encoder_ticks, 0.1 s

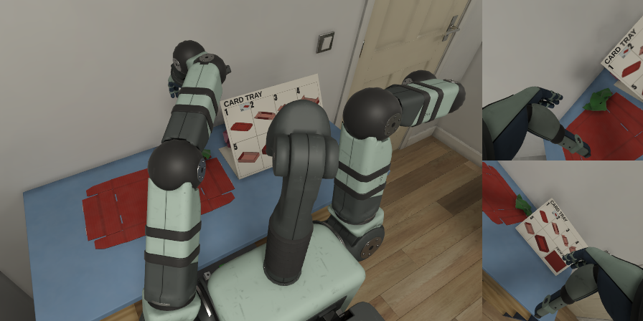R joints 170 -7 -87 114 -73 -39 -21, 293 -432 353, 0 0 -100, 100 0 0, 81, tips 13 -10 103, 18 89 104, 3 89 105, -11 90 102. L joints 154 -16 38 54 51 -54 -13, 549 -27 410, 0 0 -100, -100 0 0, 81, tips 13 10 103, 18 -89 104, 3 -89 105, -11 -90 102. Torso joints 742. Base. Camera -152 192 911, 62 -34 -71, -48 -88 0
3981,1965,1060,3343,1221,1599,1804,81,13,-10,103,18,89,104,3,89,105,-11,90,102,3797,1866,2484,2659,2628,1435,1901,81,13,10,103,18,-89,104,3,-89,105,-11,-90,102,742,0,0,2048

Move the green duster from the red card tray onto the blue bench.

3980,1964,1061,3343,1221,1599,1805,81,13,-10,103,18,89,104,3,89,105,-11,90,102,3796,1868,2483,2659,2627,1435,1900,81,13,10,103,18,-89,104,3,-89,105,-11,-90,102,742,0,0,2048
